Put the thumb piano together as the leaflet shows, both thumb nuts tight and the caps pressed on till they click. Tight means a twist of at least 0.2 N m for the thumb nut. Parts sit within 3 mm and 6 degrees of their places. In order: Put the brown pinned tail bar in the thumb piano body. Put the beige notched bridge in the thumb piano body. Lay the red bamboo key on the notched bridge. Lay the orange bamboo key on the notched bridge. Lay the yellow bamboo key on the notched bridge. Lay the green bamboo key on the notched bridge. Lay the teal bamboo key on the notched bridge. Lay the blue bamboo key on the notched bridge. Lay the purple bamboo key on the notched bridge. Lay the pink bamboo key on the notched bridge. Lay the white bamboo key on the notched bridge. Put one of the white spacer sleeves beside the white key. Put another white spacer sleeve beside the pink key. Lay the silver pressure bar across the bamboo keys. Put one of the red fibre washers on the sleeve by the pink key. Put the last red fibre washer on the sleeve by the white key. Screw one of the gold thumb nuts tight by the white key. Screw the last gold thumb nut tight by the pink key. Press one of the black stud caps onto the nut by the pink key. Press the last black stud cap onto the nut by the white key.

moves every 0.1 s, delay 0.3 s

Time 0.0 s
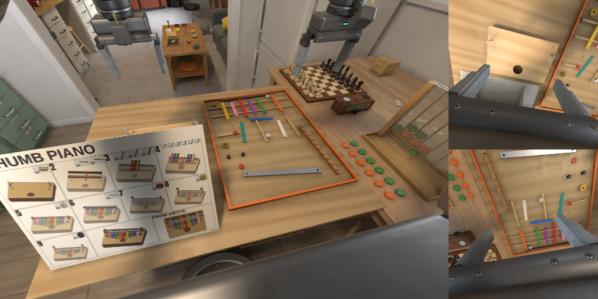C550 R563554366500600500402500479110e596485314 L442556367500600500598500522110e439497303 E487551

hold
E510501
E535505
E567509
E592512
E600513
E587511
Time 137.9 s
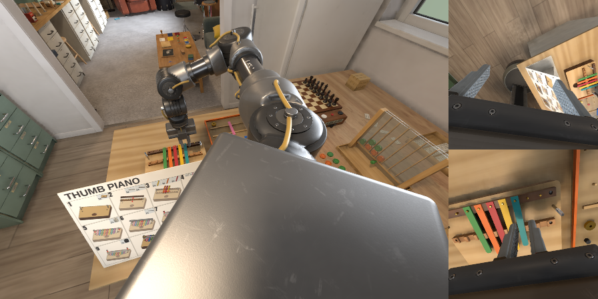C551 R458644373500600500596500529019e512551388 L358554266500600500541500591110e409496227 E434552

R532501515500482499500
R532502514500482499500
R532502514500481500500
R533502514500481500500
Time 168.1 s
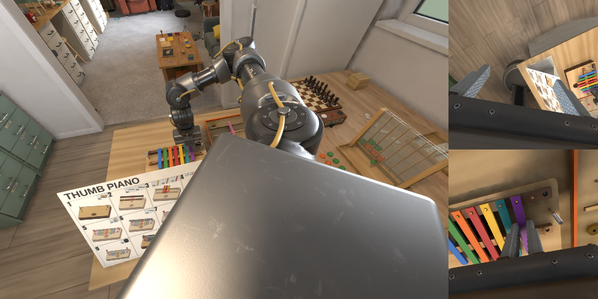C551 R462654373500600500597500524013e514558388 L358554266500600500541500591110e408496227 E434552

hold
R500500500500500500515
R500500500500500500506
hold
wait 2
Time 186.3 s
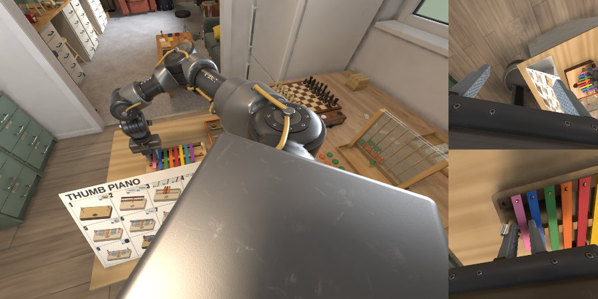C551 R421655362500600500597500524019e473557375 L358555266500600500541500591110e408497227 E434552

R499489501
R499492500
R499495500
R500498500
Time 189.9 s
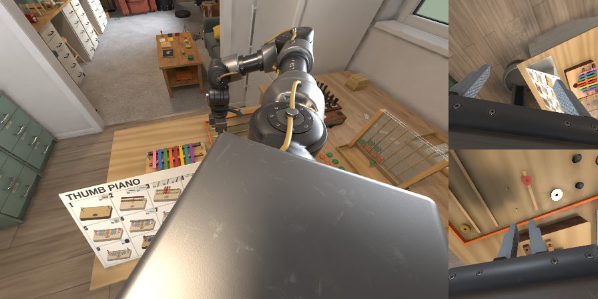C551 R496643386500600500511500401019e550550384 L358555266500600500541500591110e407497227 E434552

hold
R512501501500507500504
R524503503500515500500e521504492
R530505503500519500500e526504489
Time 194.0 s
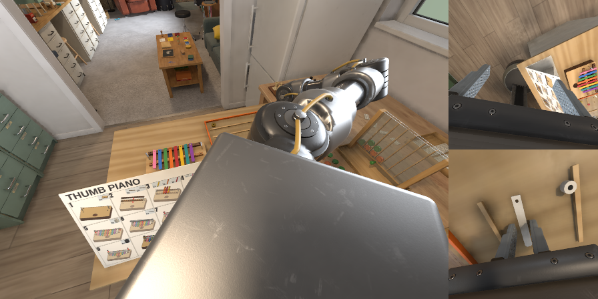C551 R561666394500600500401500484024e592559357 L358555266500600500541500591110e407497227 E434552

hold
hold
R500501500500500500495
hold
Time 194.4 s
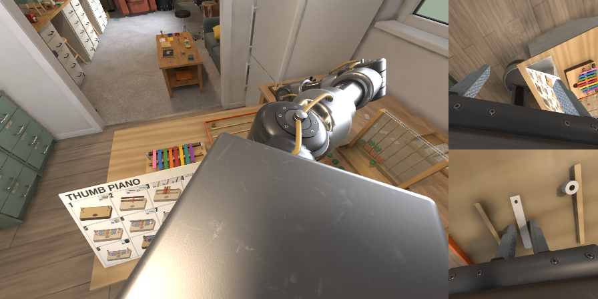C551 R561667394500600500401500484024e591559357 L358555266500600500541500591110e407497227 E434552

hold
hold
R500500499
hold
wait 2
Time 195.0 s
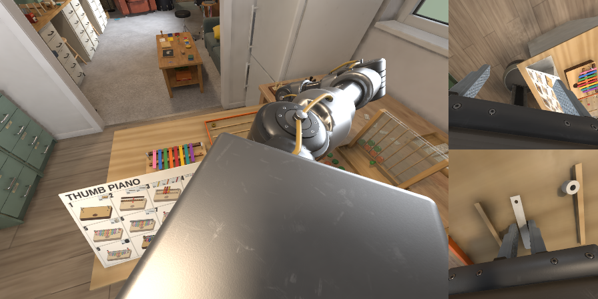C551 R561668394500600500401500484019e591559357 L358555266500600500541500591110e407497227 E434552

R500500500500500500481
hold
hold
hold
hold
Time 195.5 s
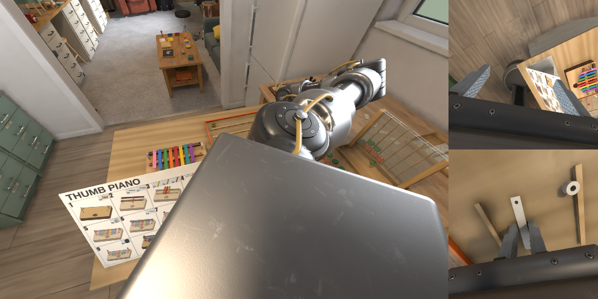C551 R561668394500600500401500484016e591559357 L358555266500600500541500591110e407497227 E434552

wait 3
R500489500
R499478500500499500500
R495473498500494500500
R490474496500488500500e503490498
R486480496500484499500
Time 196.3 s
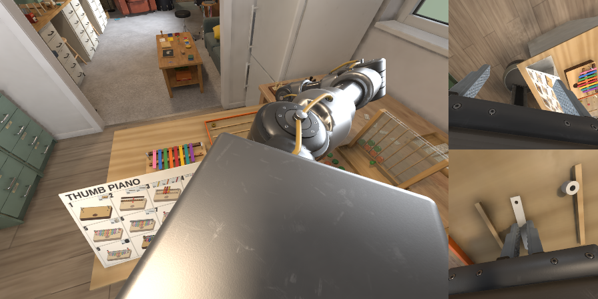C551 R560666394500600500401500484013e592558357 L358555266500600500541500591110e407497226 E434552

R484487497500482499500
R483492498499481500500
R483494497499481500500
R483494496500481500500
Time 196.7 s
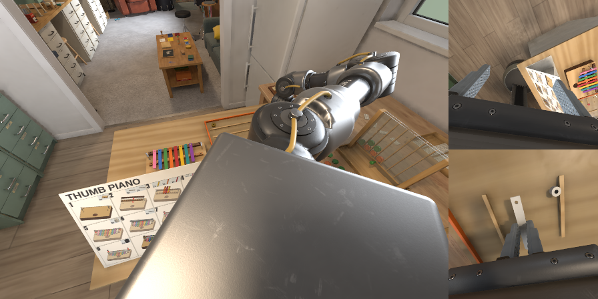C551 R557656393500600501405500470013e593554356 L358555266500600500541500591110e407497227 E434552

R483495496500481500500
R483495496500482500500e495500506
R483495496500482501500
R483495496500481500500
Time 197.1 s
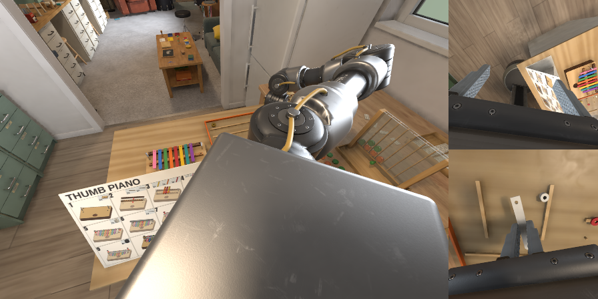C551 R550653391500600500417500445013e590551360 L358555266500600500541500591110e407497226 E434552

R483495496500481500500
R483495495500481500500
R483495495500481500500
R483495495500482500500
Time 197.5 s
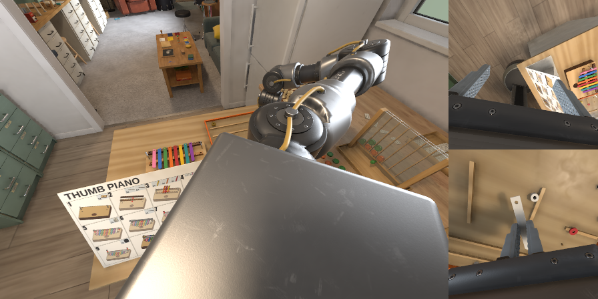C551 R544650390500600500432500427013e587550362 L358554266500600500541500591110e408496227 E434552

R483495496500482500500
R483495497499481500500
R483495497499481500500e490502508
R483494497500481500500e491503507
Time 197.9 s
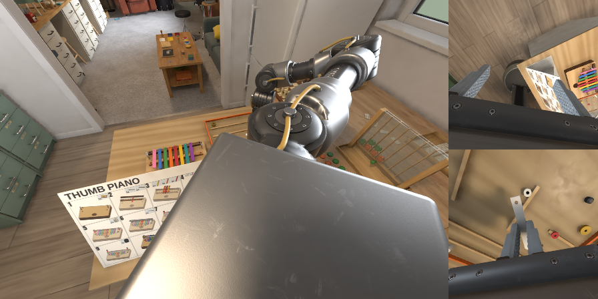C551 R536648388500600500457500410013e584548366 L358554266500600500541500591110e408497227 E434552

R483494496500482500500
R483494496500482500500
R483495496500481500500
R483495496500481500500
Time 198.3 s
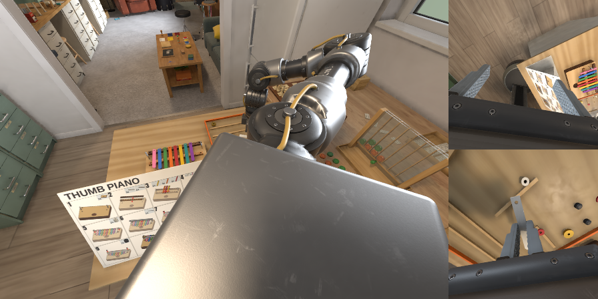C551 R529646387500600500484500401013e580549369 L358554266500600500541500591110e408496227 E434552

R483495496500481500500
R483495497500481500500
R485496497500483500500
R490497497500489500500
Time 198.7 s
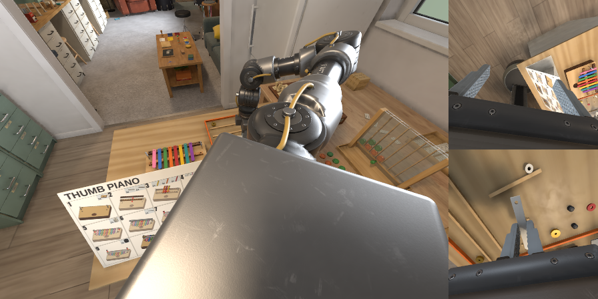C551 R522643385500600500511500401013e575548373 L358554266500600500541500591110e408496227 E434552

hold
hold
hold
R493498499500493500500
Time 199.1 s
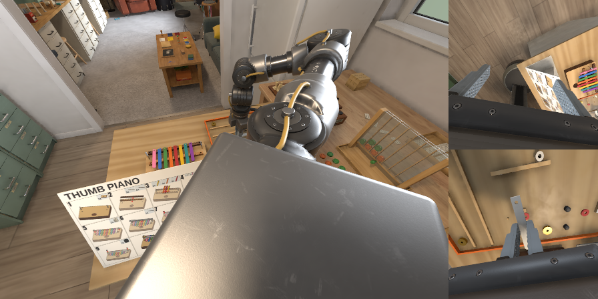C551 R516642384500600500534500406013e570548376 L358554266500600500541500591110e408496227 E434552

R486497498500485500500
R482496497500481500500
R483496496500481500500
R483496496500481500500
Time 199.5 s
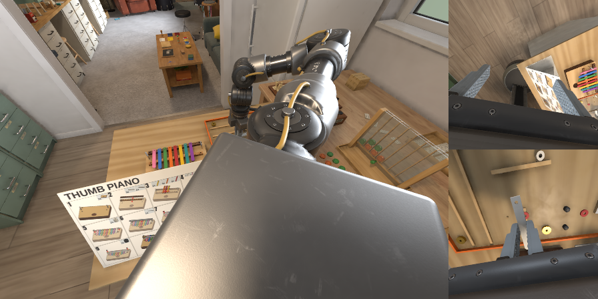C551 R515642384500600500535500406013e569549376 L358554266500600500541500591110e408496227 E434552

R483497496500481500500
R483497496500481500500
R484498496500482500500
R484499496500482500500
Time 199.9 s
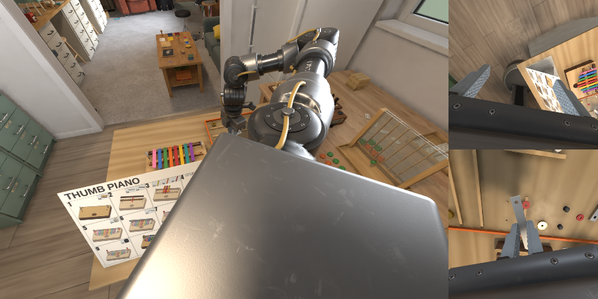C551 R508640382500600500561500421013e563549379 L358554266500600500541500591110e408496227 E434552

R483499496500481500500
R483498496500481500500
R483498496500482500500
R483499496500482500500
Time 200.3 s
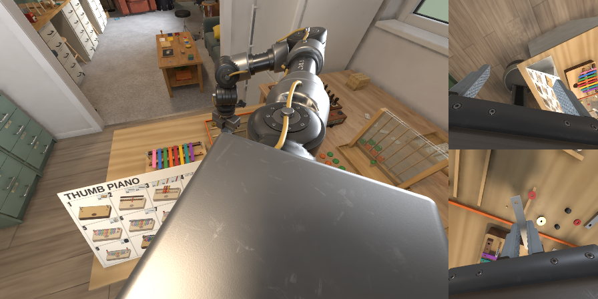C551 R501639381500600500580500440013e557549382 L358554266500600500541500591110e408496227 E434552

R484500496500481500500e482498506
R483500496500481500500e481497506
R482500496500481500500
R482501496500482500500
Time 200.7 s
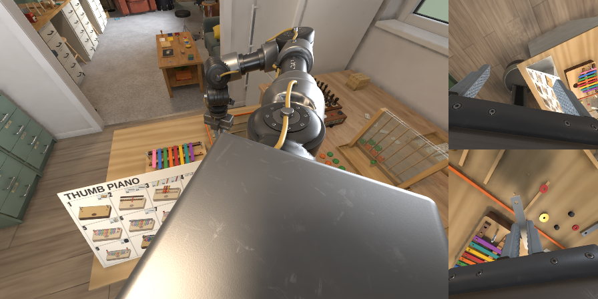C551 R493639379500600500593500464013e549550385 L358554266500600500541500591110e408496227 E434552

R481500496500482500500
R480500496500482501500
R476501495500481501500
R469504494500484500500
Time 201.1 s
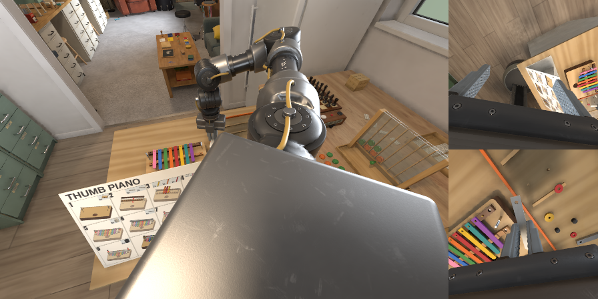C551 R486640378501600500600499491013e541551387 L358555266500600500541500591110e408497227 E434552

R464509494500488500500e459501504
R471519495500492500500
R482526497
R493525498
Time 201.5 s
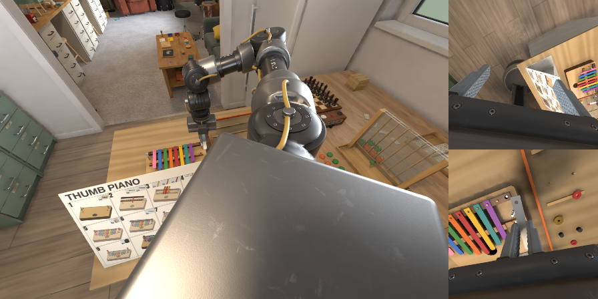C551 R475641376500600500599500517013e530552388 L358555266500600500541500591110e407497227 E434552

R498518499
R500509500
R500503499
hold
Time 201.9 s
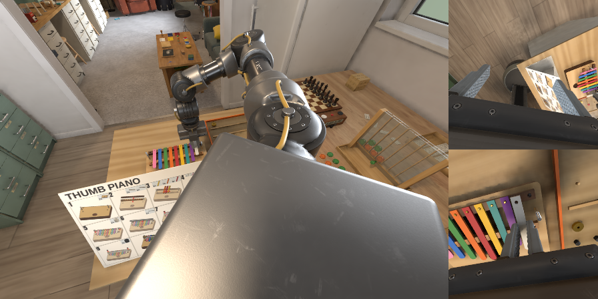C551 R467649374501600500597499524013e519554389 L358554266500600500541500591110e408497227 E434552

R500500500
hold
hold
hold
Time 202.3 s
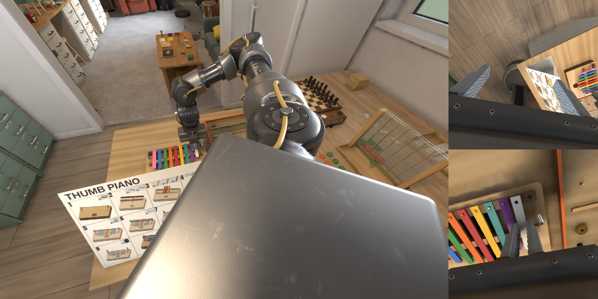C551 R467652374500600500597500524013e519555389 L358554266500600500541500591110e408497227 E434552

R501501500500499500500
hold
hold
hold
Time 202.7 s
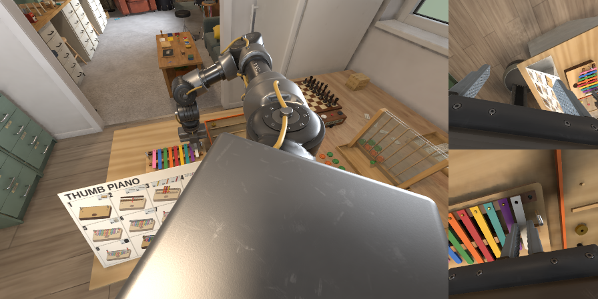C551 R467652374500600500597500524013e519555389 L358554266500600500541500591110e408497227 E434552

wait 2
R501500500
hold
R501501500
R501502499500501500500
R500503499
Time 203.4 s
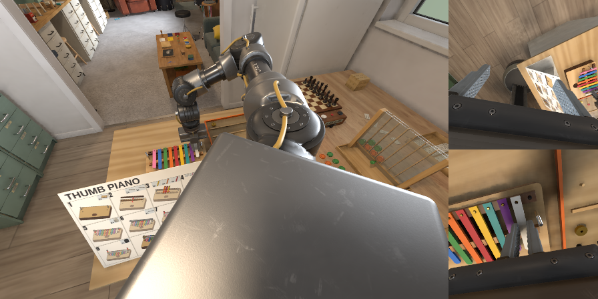C551 R467652374500600500597500525013e519555389 L358554266500600500541500591110e408497227 E434552

R500502499
R500501500
R501501500
hold
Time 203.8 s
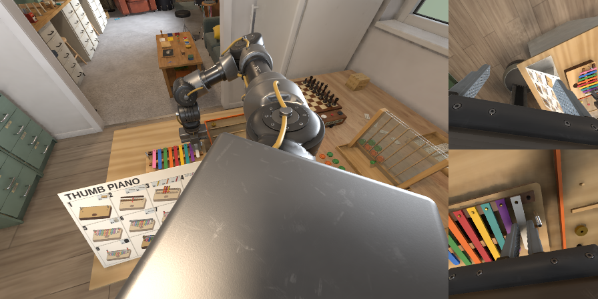C551 R467653374500600500597500524013e519556389 L358554266500600500541500591110e408497227 E434552

hold
hold
R500501500
hold
hold
R500501500
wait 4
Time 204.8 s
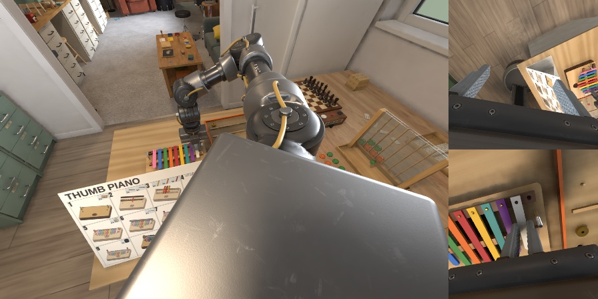C551 R467653374500600500597500524013e519556389 L358554266500600500541500591110e408497227 E434552

hold
hold
R500500500500500500514
R500500500500500500506
hold
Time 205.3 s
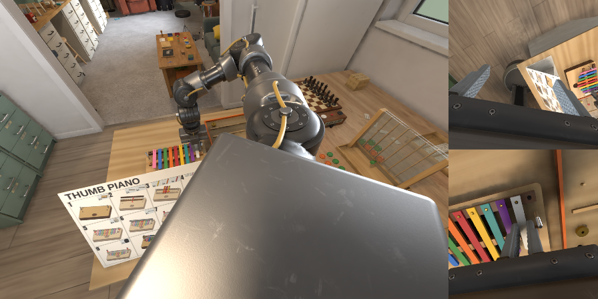C551 R467654374500600500597500524013e519556389 L358554266500600500541500591110e408497227 E434552

hold
hold
hold
hold
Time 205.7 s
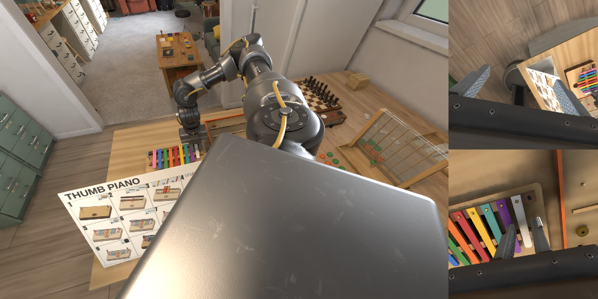C551 R467654374500600500597500524027e519556389 L358554266500600500541500591110e408497227 E434552

hold
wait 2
R500494500
R500489500
R500486500
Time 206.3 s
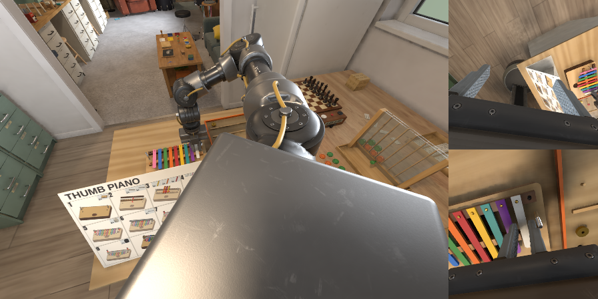C551 R467654374500600500597500524019e519556389 L358554266500600500541500591110e408497227 E434552

R500486501
R500488501
R500492500
R500496500
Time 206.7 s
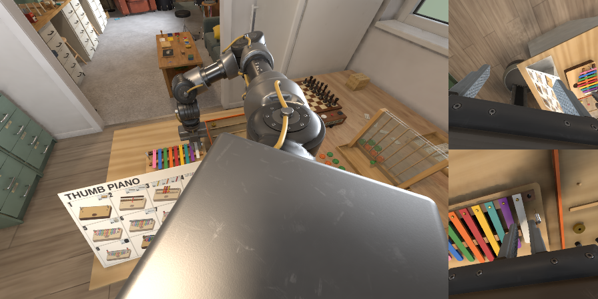C551 R467650374500600500597500524019e520555389 L358554266500600500541500591110e408497227 E434552

hold
hold
hold
R503490499501497500500
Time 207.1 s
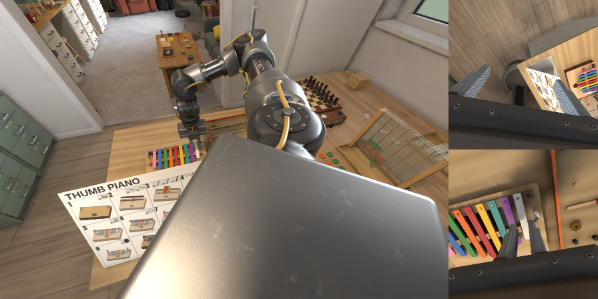C551 R467647375500600500597500524019e521553389 L358554266500600500541500591110e408497227 E434552

R507481498501494500500
R514480499500490500500
R521486500500485500500
R526493501500483500500
R527498502500482500500
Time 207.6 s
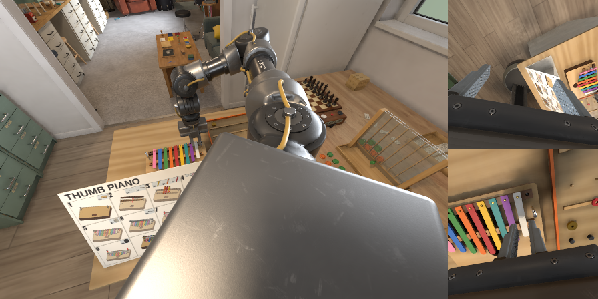C551 R469643374500600500596500528019e523552389 L358554266500600500541500591110e408497227 E434552

R528501502500482499500
R528502502500482499500
R528502503500483500500
R528501503499483500500
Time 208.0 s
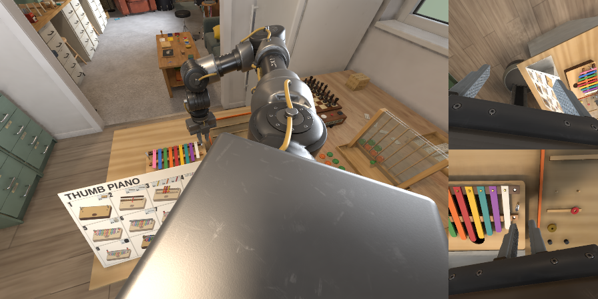C551 R477639375500600501589500546019e534550388 L358554266500600500541500591110e408497227 E434552

R528501503499482500500
R527502502500482500500
R528504502500483500500
R529504502500483500505
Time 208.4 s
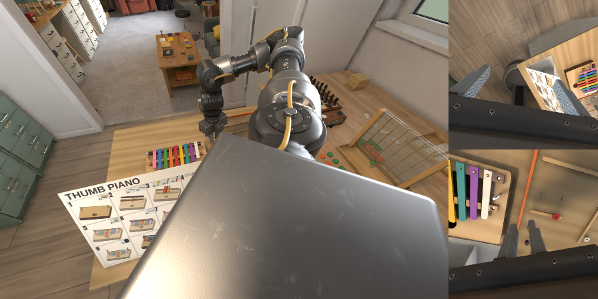C551 R489640376500600501574500567019e546550386 L358554266500600500541500591110e408497227 E434552

R530505502500482500500
R531506502500482500503
R532507502500483500500e529501484
R534508501500483500500 Le500499499
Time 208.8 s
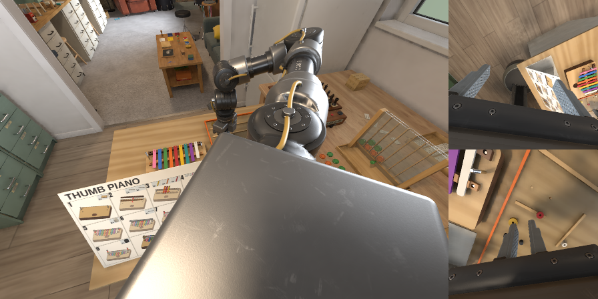C551 R501641377500600500554500584019e558550382 L358554266500600500541500591110e408497227 E434552

R534509501500482500500
R535510501500482500504e528498481
R535510500500482500500e528500480
R534509500500482500506e527498480
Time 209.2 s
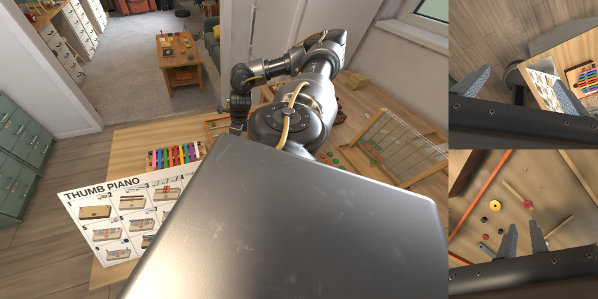C551 R516644378500600500528500596022e570549376 L358554266500600500541500591110e408496227 E434552

R535509500500483500500e525496480
R534510499500483500500e522496481
R531512499501484500500e519498483
R525513500501486500500
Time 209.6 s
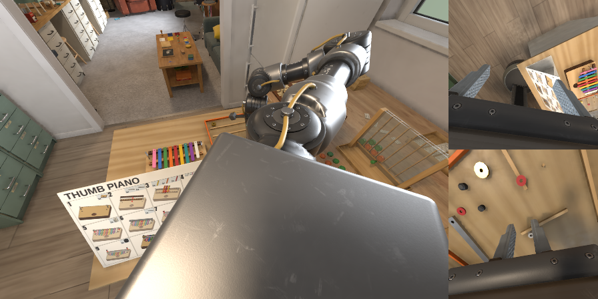C551 R530648378500600500502500600028e581548368 L358554266500600500541500591110e408496227 E434552

R515514501500492500500
R506514501500497500505
R500509501500499500500
hold
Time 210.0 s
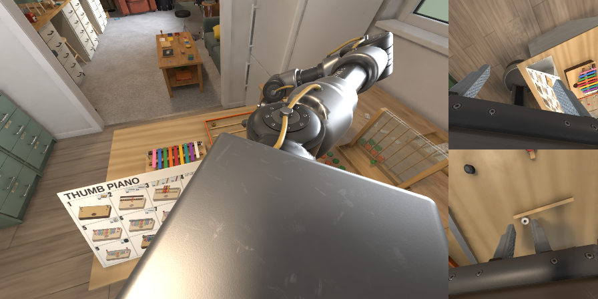C551 R543653378500600501479499598028e589547361 L358554266500600500541500591110e408496227 E434552

R500500499500500500497
hold
hold
hold
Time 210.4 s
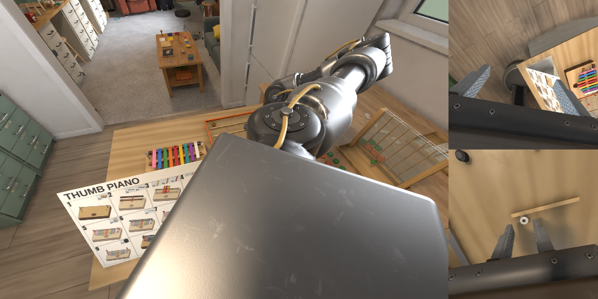C551 R544657378500600500476500597033e588547362 L358554266500600500541500591110e409496227 E434552

hold
hold
R500499500
hold
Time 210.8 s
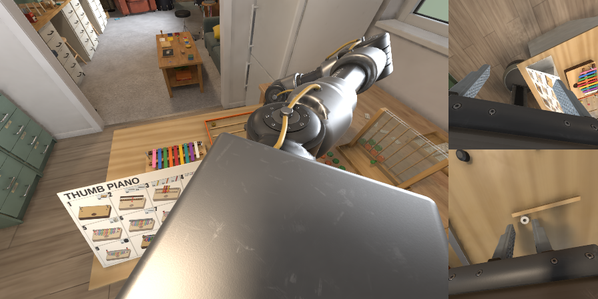C551 R545657378500600500476500597030e588547362 L358554266500600500541500591110e408496227 E434552

hold
R500503500500500500503
R500506501500500500497
R499510502
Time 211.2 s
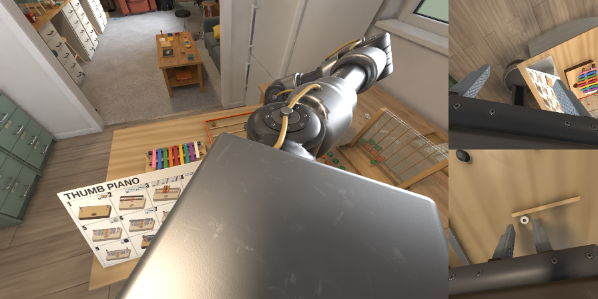C551 R545657378500600500476500597030e588547362 L358554266500600500541500591110e408496227 E434552

R499511502
R500511501
R500510501
R500508500e498505501
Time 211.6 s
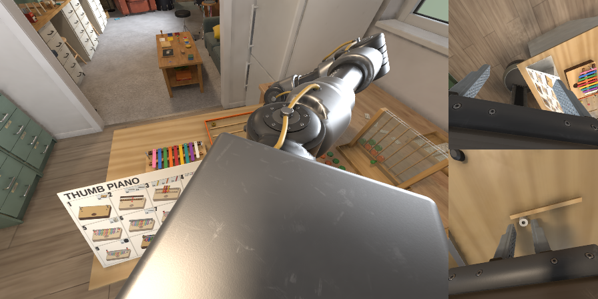C551 R544659379500600500476500597027e587548363 L358554266500600500541500591110e408496227 E434552

R499505500
hold
R500501499
hold
